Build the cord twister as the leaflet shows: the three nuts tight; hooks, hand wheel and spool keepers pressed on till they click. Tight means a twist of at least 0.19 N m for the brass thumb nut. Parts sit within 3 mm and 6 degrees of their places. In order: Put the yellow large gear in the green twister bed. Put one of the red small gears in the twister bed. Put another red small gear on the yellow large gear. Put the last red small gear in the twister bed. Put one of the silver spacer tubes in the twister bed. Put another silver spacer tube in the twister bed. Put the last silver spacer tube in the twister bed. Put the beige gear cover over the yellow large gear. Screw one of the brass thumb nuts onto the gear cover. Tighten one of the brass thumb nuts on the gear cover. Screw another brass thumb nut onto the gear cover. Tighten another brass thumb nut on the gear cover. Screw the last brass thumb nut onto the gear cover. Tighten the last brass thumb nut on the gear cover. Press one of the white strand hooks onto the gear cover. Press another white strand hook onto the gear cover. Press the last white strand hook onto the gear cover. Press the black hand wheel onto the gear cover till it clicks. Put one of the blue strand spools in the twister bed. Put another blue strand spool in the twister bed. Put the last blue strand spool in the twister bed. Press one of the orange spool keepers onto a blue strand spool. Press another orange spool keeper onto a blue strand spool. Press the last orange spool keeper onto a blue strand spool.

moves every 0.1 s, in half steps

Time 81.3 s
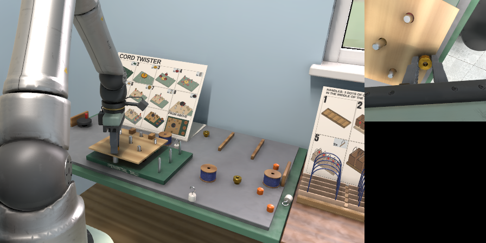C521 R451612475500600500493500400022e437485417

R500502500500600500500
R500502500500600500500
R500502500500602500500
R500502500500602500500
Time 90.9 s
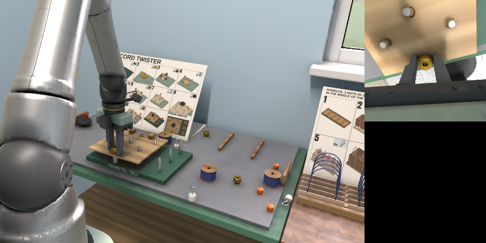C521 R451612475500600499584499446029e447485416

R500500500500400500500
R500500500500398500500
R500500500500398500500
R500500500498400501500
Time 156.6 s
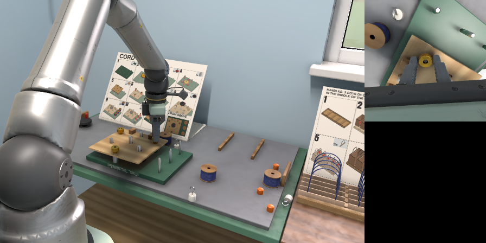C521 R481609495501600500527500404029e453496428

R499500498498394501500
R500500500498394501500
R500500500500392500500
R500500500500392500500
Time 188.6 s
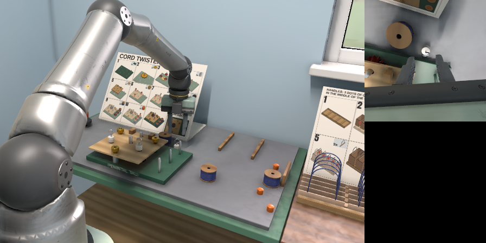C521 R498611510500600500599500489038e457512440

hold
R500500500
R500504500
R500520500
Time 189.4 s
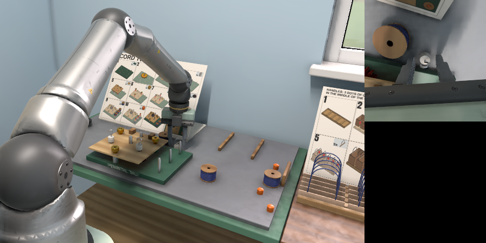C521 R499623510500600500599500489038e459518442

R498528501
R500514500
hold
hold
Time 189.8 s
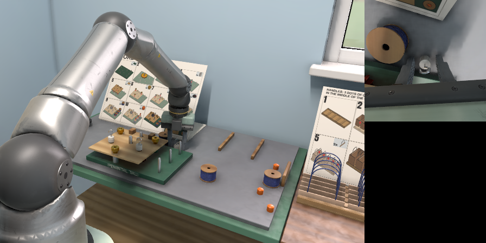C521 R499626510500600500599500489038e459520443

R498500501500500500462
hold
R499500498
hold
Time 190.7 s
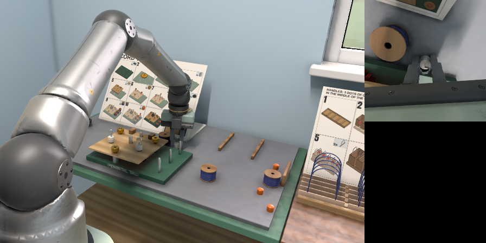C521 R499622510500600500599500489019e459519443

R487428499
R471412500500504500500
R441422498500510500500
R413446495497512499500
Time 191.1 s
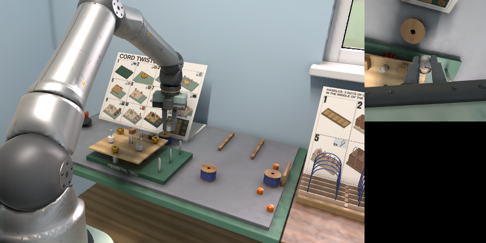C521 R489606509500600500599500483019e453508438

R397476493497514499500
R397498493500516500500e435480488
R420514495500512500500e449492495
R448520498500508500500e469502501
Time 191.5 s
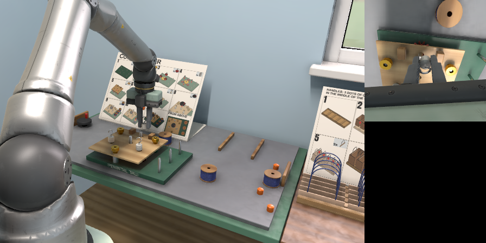C521 R469606508500600500596499474019e440503434

R477514498
R493504500
hold
hold
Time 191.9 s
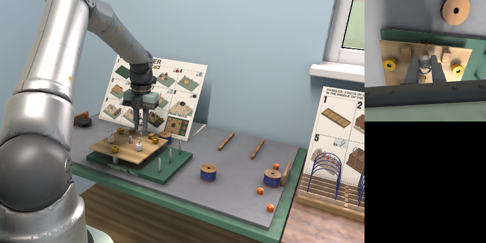C521 R467607508500600500596500473019e438503435

R500506500498496501500
R500512500498494501500
R500516500501496502500
R500516500
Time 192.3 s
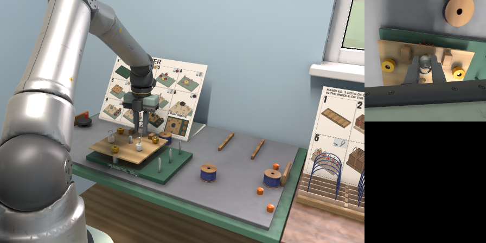C521 R467610508499600500597501475019e439504435

R502518499
R500520500
R500512500
hold
hold
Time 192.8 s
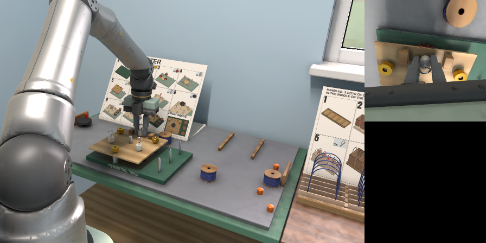C521 R467612507499600500597501475019e439505436

R500502500
R500496500
hold
R500496500
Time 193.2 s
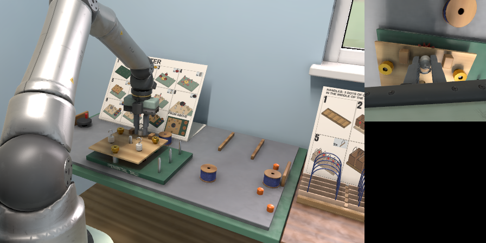C521 R467611507499600500597501475019e439505436

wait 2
R500502500
R500504500499500498515
R500504500499500498509
hold
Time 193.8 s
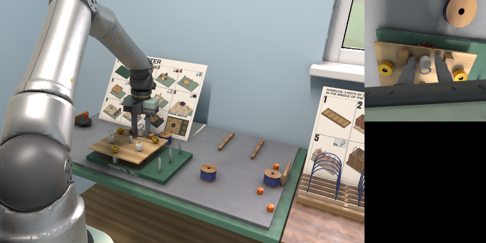C521 R467612508500600499597500475029e439506436

hold
R500496500
R500478500
R500454500
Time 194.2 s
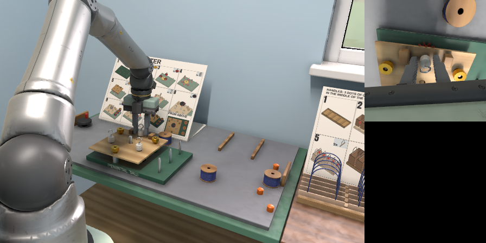C521 R467610508500600499597500475028e439505436

R498426501501498502500
R491412508501496502500
R462438530509482503500
R428476554516464506540
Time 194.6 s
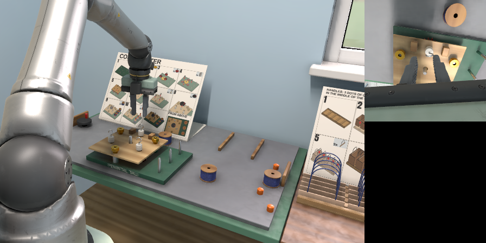C521 R463594510498600503598502482028e439498431

R412494567518458510540e488512510
R411498568518456510531
R410500566517456508500
R410500566517456508500
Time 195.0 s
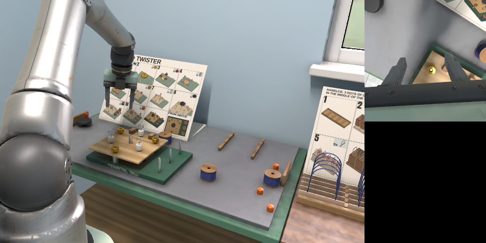C521 R443593525489598514598509517070e437502434

R411500565516456506500
R414500566515456505500
R411500565514456500500
R411502565513456498500
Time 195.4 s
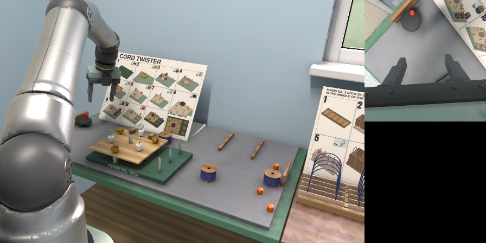C521 R423593540480596519586508550070e435513441

R411502565516458499500
R418510561516462499500
R438540543512472500500
R466574525506484501500
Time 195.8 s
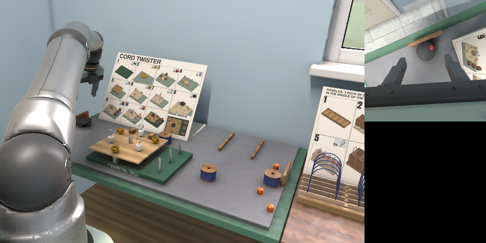C521 R406597552475594522569501573070e430533449

R489570512
R498550504503498501500
R500524500
R500508500
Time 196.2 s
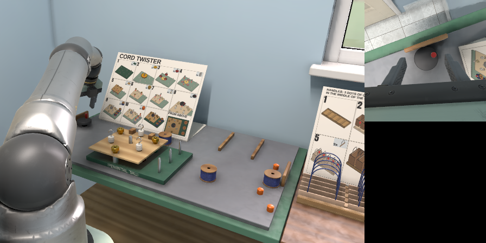C521 R404609553474594523566500575070e430540451

hold
hold
R500520500
R500540500
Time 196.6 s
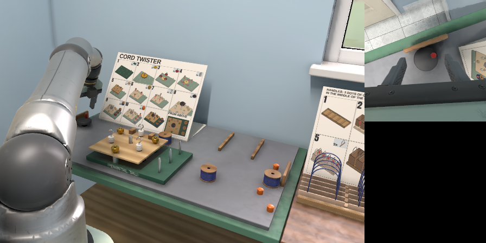C521 R404610553474594523566500575070e430541451

R500552500
R500550500
R502542499
R500526500
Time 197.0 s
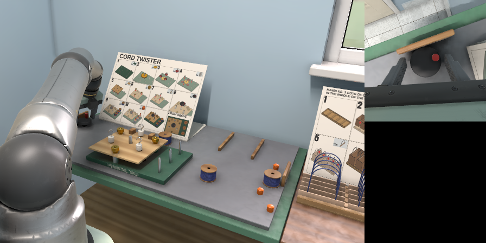C521 R404621553474594523566500575070e430546452

R500514500
hold
hold
R500498500500500500460
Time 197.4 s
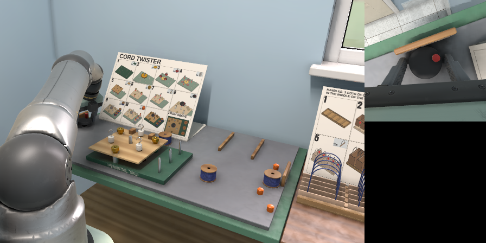C521 R404623553474594523566500575070e430547453

R500498500500500500460
R500498500500500500460
R500500500500500500490
R500500500500500500490
R500500500500500500490
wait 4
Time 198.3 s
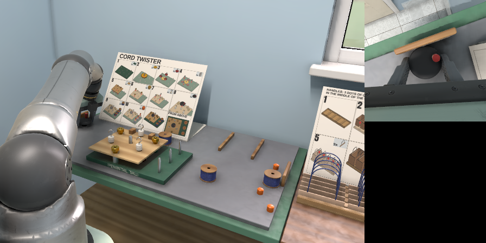C521 R404623553474594523566500575056e430547453

R500480500
R502456499500502500500
R507428493500508500500
R515414486500514500500e493416478
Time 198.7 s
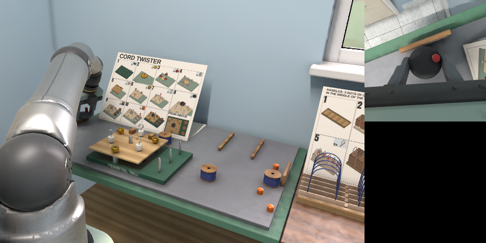C521 R405614553475594524568500573056e430539451

R531420468500528500500
R546438450497544499500
R561458436497558499500
R573482426499568498500
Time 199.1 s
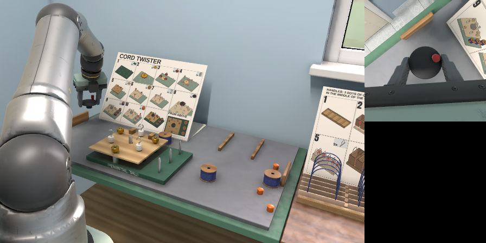C521 R415599543483594530588500548056e428514440

R579494417499572498500
R580498414499574498500
R580502414499574498500
R581502416499574498500e453464454
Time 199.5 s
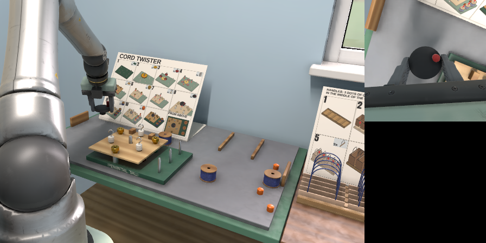C521 R433599524502594535600500493056e422497427

R582500413497574499500e452476460
R579500412497574499500e455484465
R577504413499574498500e456494474
R575508417499572498500e459502481
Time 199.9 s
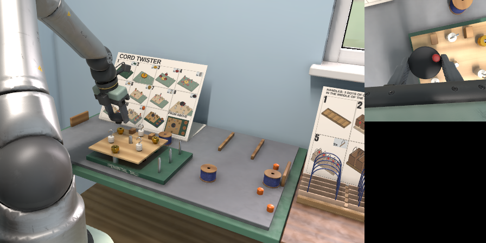C521 R451599505520594528580501439056e413493418

R560514432499558498500e467510493
R541520454499538498500
R521516477499520498500
R507506493499508498500
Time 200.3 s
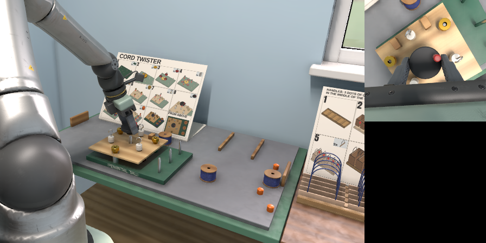C521 R461602494528594520557501418056e408494418

hold
hold
R500508500497500499500
R501514502
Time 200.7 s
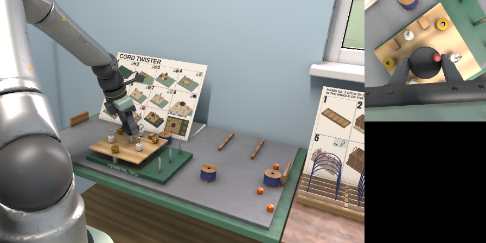C521 R461603493529594518555499417056e408495418

R499516503499500498500
R498516501
R498518501
R500520500
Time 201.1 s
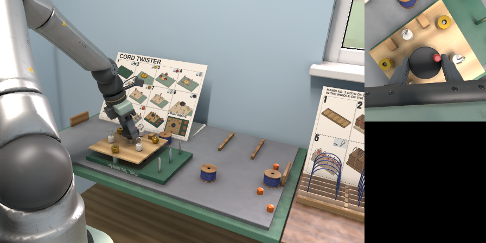C521 R461607494530594518555498417056e407498420

R500512500
hold
hold
R498502501
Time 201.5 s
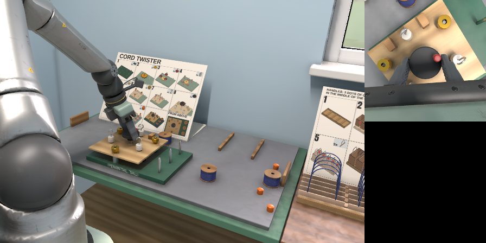C521 R461607494530594517555498417056e407498421

R498496501
R498494501
hold
hold
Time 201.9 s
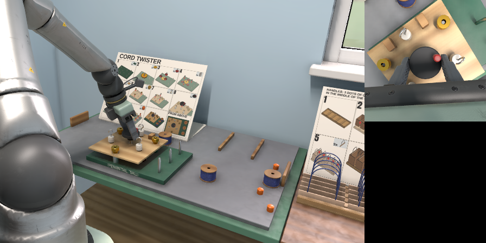C521 R461607493530594517555497417056e407498420

hold
R498500504
R498502504501500502514
R498502504501500502510
hold
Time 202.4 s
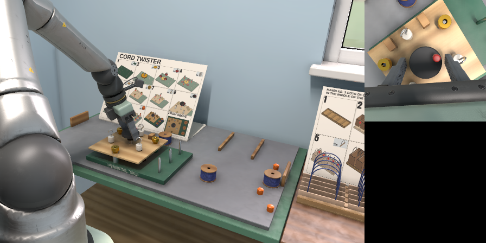C521 R461607494530594517555497417067e407498421

hold
R500498500
R500480500
R503458501500498500500
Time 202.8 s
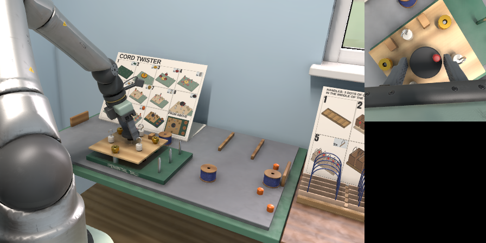C521 R461605494529594517555498417066e407497420

R513442513498492504500
R526438528496486508500
R546460549490476514500
R561488563486466519500
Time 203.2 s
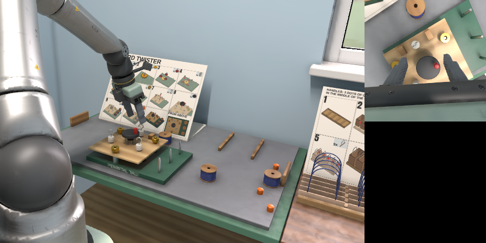C521 R466594500522596516565498424066e418493421

R569502569483464521500e598542570
R567504569482464519500
R564516568482464517500
R563532559483466514500
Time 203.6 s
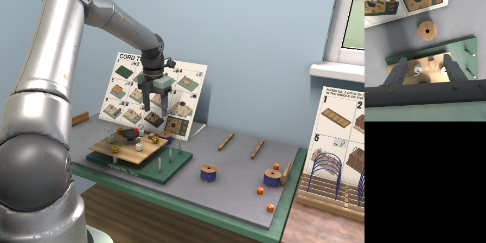C521 R481595516505600506584499445066e439506437

R542560539488476510500
R523580521494488506500
R508570509
R502548503
